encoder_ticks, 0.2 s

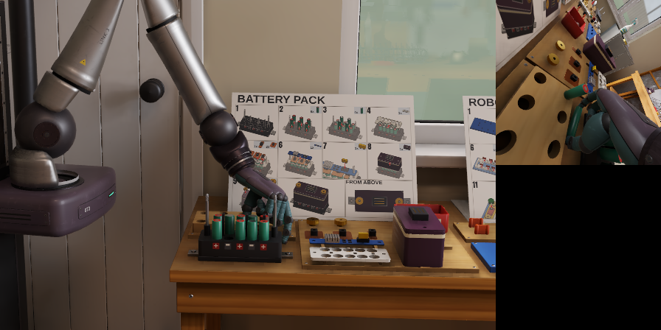R joints -29 30 -6 122 -91 26 109, 483 88 8, -2 -26 -97, 100 -8 0, 39, tips 15 11 124, 15 85 125, 6 44 65, -10 40 58, -21 40 53. Torso joints 572. Base. Camera 734 -1326 475, -20 96 -22, 98 20 1
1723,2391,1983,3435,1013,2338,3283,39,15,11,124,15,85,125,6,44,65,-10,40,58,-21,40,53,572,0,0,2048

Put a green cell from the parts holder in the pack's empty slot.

1725,2379,1985,3436,1034,2340,3259,24,15,27,122,16,68,124,6,44,63,-10,41,58,-21,41,52,572,0,0,2048
